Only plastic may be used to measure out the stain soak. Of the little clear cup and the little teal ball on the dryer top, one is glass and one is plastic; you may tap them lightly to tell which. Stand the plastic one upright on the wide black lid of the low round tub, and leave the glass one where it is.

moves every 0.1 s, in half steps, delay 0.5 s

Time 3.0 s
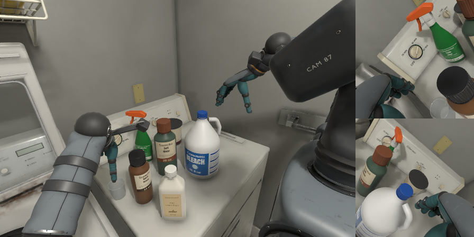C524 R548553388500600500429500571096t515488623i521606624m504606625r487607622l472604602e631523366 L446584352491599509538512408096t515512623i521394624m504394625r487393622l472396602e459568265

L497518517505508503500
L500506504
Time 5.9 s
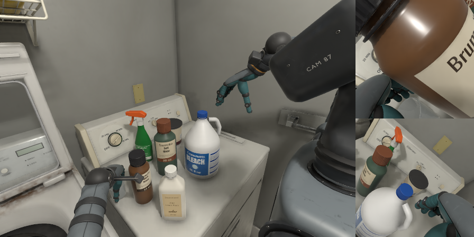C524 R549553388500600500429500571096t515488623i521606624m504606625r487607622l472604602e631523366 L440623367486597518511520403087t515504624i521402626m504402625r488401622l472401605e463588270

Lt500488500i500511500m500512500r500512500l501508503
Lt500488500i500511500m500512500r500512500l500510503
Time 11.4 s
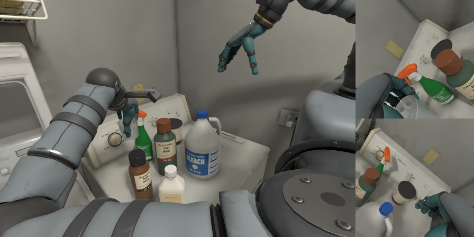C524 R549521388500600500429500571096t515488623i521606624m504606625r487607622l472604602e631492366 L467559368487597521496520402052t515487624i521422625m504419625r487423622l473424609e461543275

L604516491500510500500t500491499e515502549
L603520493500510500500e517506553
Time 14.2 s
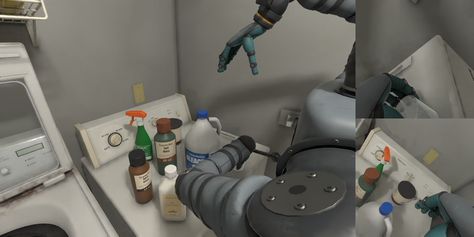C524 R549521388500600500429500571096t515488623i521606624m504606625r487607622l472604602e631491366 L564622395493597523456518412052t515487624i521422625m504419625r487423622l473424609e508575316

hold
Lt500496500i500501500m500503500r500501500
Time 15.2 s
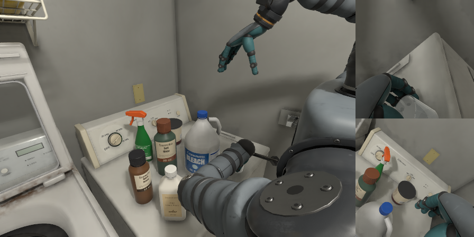C524 R549521388500600500429500571096t515488623i521606624m504606625r487607622l472604602e631491366 L564624395492597524455518412055t515489624i521420625m504417626r488422622l473423609e508576316

Lr500491499l500491496
hold
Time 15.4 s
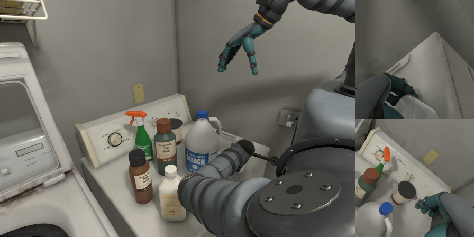C524 R549521388500600500429500571096t515488623i521606624m504606625r487607622l472604602e631491366 L564624395492597524455518412058t515490624i521418625m504416625r487420622l473421609e508576316

hold
L502488497r500499500
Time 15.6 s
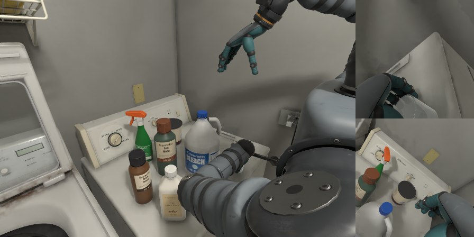C524 R549521388500600500429500571096t515488623i521606624m504606625r487607622l472604602e631491366 L564624395492597524455518412071t515496624i521411625m504409626r487410622l472410609e508576316

L500470496
L499442490
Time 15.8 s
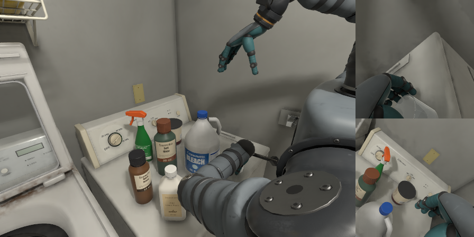C524 R549521388500600500429500571096t515488623i521606624m504606625r487607622l472604602e631491366 L564624395492597524455518412086t515504624i521403625m504402626r487403622l473405607e508576316

L496418483
L493404477e472462515
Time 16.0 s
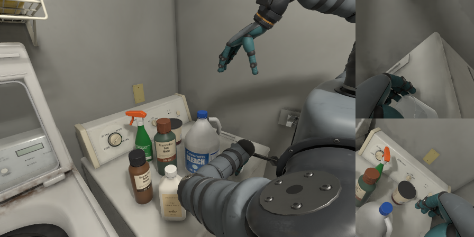C524 R549521388500600500429500571096t515488623i521606624m504606625r487607622l472604602e631491366 L564624395492597524455518412088t515505624i521402625m504402626r487402621l473403606e508576316

L484402469e458444519
L476408459e447430514
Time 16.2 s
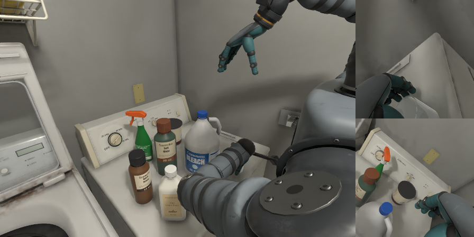C524 R549521388500600500429500571096t515488623i521606624m504606625r487607622l472604602e631491366 L564621395493597524455518412088t515505624i521402625m504402626r487401621l473403606e508576316

L469414451e437416506
L461424441e433416494
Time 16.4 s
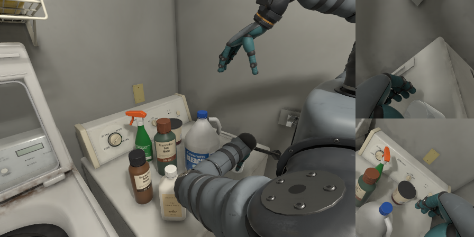C524 R549521388500600500429500571096t515488623i521606624m504606625r487607622l472604602e631491366 L564612394493597524456518412088t515505624i521402625m504402626r487401621l473403606e505573317

L454434434e435430479
L446442431e436450463
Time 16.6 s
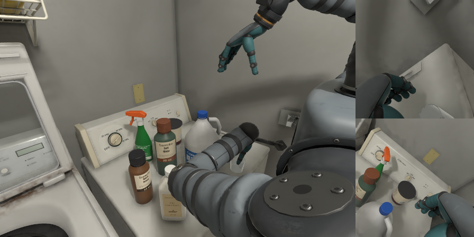C524 R549521388500600500429500571096t515488623i521606624m504606625r487607622l472604602e631491366 L562602391492597524455518412088t515505624i521402625m504402626r487401621l473403606e500568319

L438450429
L434458429
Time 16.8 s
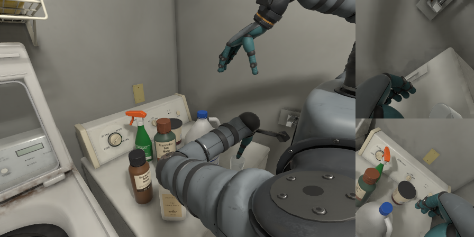C524 R549521388500600500429500571096t515488623i521606624m504606625r487607622l472604602e631491366 L559592386493597524455519412088t515505624i521402625m504402626r487401621l473403606e493559319

L431464429
L427470432
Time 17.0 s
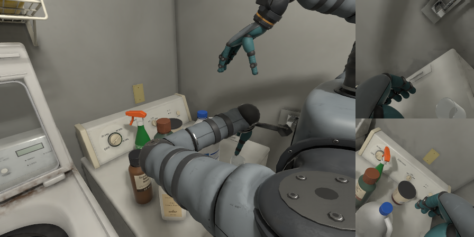C524 R549521388500600500429500571096t515488623i521606624m504606625r487607622l472604602e631492366 L554585379493597524455519412088t515505624i521402625m504402626r487401621l473403606e486551317

L422474436
L424476444
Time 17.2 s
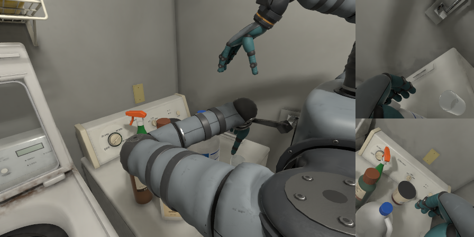C524 R549521388500600500429500571096t515488623i521606624m504606625r487607622l472604602e631492366 L547579372493597524456519412088t515505624i521402625m504402626r487401621l473403606e479548311

L428478453
L438482467
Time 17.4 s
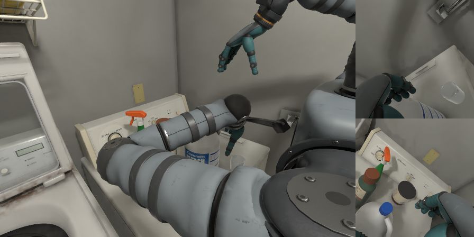C524 R549521388500600500429500571096t515488623i521606624m504606625r487607622l472604602e631492366 L540575364493597524456519412088t515505624i521402625m504402626r487401621l473403606e472546304

L453486478
L469490486
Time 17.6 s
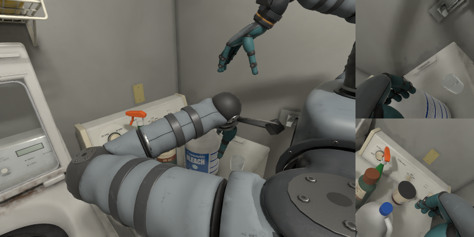C524 R549521388500600500429500571096t515488623i521606624m504606625r487607622l472604602e631492366 L531572357493597524456519412088t515505624i521402625m504402626r487401621l473403606e466544293

hold
hold
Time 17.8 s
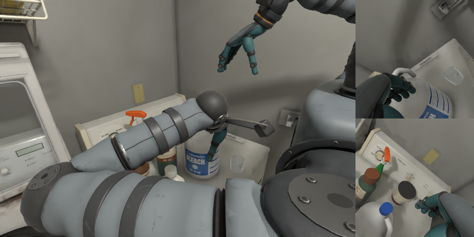C524 R549521388500600500429500571096t515488623i521606624m504606625r487607622l472604602e631492366 L523570352493597524455518412088t515505624i521402625m504402626r487401621l473403606e462543282

hold
hold
